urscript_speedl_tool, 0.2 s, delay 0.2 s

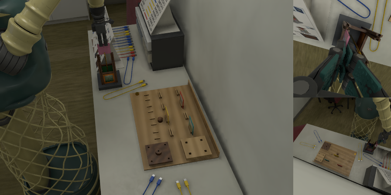R -308 975 1492, 0 100 0, 19 0 -98, 2. Base. Camera 2068, -3 70 72, 100 5 0

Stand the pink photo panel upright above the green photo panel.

speedl(in_tool([-0.001, -0.002, 0.001, 0.00, 0.00, 0.00]), a=5)
rq_move(254)
set_base([0.000, 0.000, 0.00])
